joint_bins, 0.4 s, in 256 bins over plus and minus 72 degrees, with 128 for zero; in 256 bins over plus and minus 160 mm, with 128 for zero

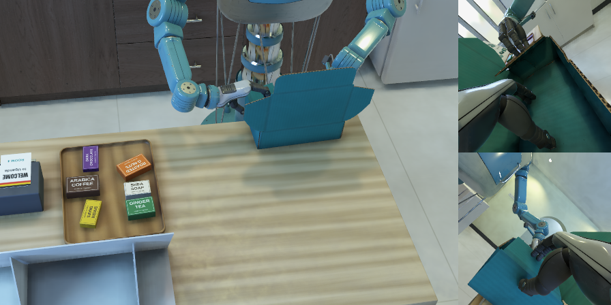R joints 35 24 -26 57 112 -84 -99, 458 -132 887, -3 65 -76, -3 76 65, 52, tips 15 13 124, 21 80 126, 4 81 125. L joints 41 15 -54 75 54 -55 -30, 479 13 816, 1 0 -100, -38 92 0, 83, tips 15 2 125, 21 -98 126, 4 -95 124. Torso joints 369. Base. Camera 1845 -529 2222, -67 16 -73, 18 98 5

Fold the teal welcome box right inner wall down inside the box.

130 134 114 147 111 142 147 138 128 128 128 128 128 128 128 128 128 128 128 128 128 128 128 128 225 128 127 128 128 129 128 128 128 128 128 128 128 128
